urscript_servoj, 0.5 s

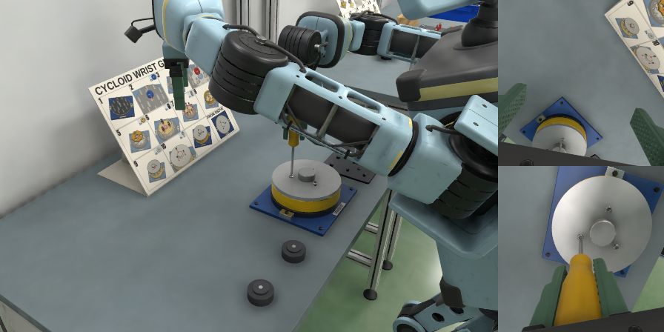R joints 114 7 -81 96 -87 99 -29, 419 41 191, 0 0 -100, -88 -47 0, 27. L joints 134 19 -100 54 -72 100 71, 618 188 302, 0 0 -100, 60 -80 0, 110. Torso joints 447. Base. Camera 12 855 688, 46 -70 -54, -84 -54 0
servoj([1.9918, 0.1195, -1.4178, 1.6696, -1.5185, 1.7241, -0.5021]) # right
rq_move(193) # right
servoj([2.3313, 0.3390, -1.7479, 0.9409, -1.2501, 1.7404, 1.2398]) # left
rq_move(1) # left
set_torso([0.447])
set_base([0.000, 0.000, 0.0000])

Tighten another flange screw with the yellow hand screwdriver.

servoj([1.9759, 0.1180, -1.4007, 1.6640, -1.5271, 1.7437, -1.4665]) # right
rq_move(254) # right
set_base([0.000, 0.000, 0.0002])
